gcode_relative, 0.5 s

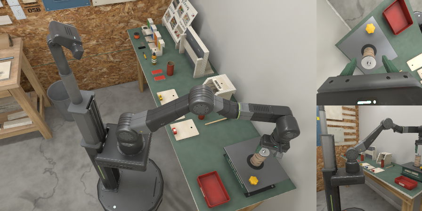R 759 -54 290, 0 0 -100, -99 12 0, 75. Base. Camera 288 -621 1288, -7 61 -79, 99 13 2

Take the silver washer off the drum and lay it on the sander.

G91 G1 X7.7 Y24.3 Z-35.6 A-0.3 B0.0 C-4.4 S75.4
